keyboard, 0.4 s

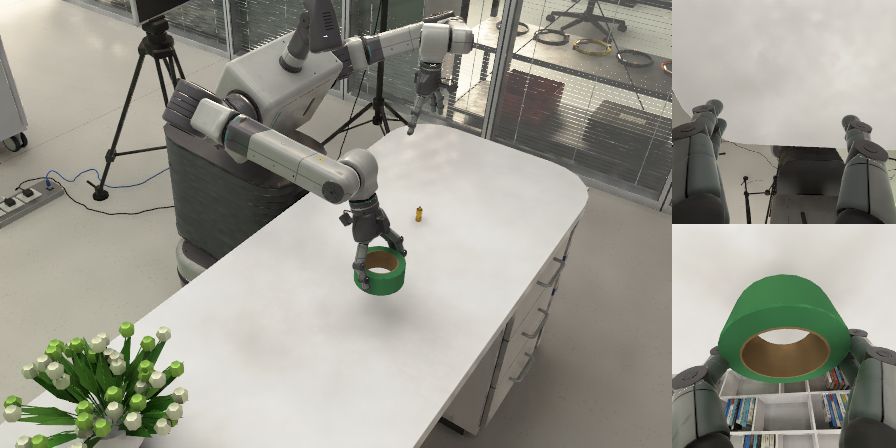R 114 924 1008, 27 93 -24, 65 1 76, 95, tips 0 -56 146, 12 58 147, -12 53 147. L 263 877 1590, 0 100 0, -59 0 -81, 126, tips 0 75 145, 12 -74 147, -12 -74 147. Camera 1030, 1 62 78, 100 -2 0

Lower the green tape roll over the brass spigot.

R> d42 f1 w84 q10 x15
